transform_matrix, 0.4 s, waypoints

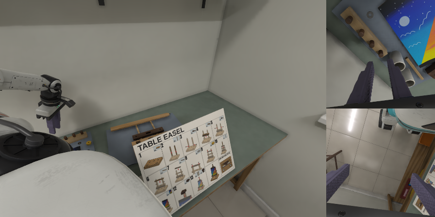R 252 -171 1222, 0 0 -100, 0 100 0, 128. L 27 796 914, -27 21 -94, -61 -80 0, 28. Base. Head 50 35. Camera 127 67 1385, 53 63 -57, 77 -64 0
right matrix: -1.000 0.000 0.001 0.252 0.000 1.000 0.002 -0.171 -0.001 0.002 -1.000 1.222; gripper: 0.128
left matrix: 0.748 -0.605 -0.273 0.027 -0.569 -0.796 0.206 0.796 -0.342 0.002 -0.940 0.914; gripper: 0.028
base: 0.000 0.000 0.000
head: 0.871 0.612

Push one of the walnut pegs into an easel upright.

left matrix: 0.743 -0.612 -0.272 0.019 -0.576 -0.791 0.208 0.801 -0.342 0.002 -0.940 0.882; gripper: 0.032
head: 0.869 0.612
